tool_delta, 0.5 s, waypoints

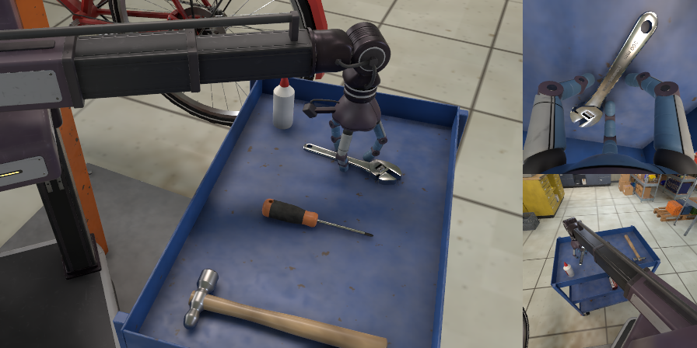R 187 773 886, 0 100 0, 47 0 88, 51, tips 0 -34 146, 29 17 146, -29 17 146. Camera 1591, 1 68 73, 100 -1 0

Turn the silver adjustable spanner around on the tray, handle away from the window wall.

R489501501500500498487t500508500i495497500m507496500
